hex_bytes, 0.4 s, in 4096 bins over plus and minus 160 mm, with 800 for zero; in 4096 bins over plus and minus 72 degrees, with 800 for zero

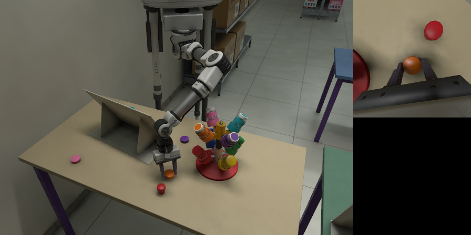R -47 899 803, 9 97 -24, -93 0 -36, 45. Base. Camera 926, -1 59 81, 100 2 0

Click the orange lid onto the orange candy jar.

A047A337A8E67E0940AD4800800800
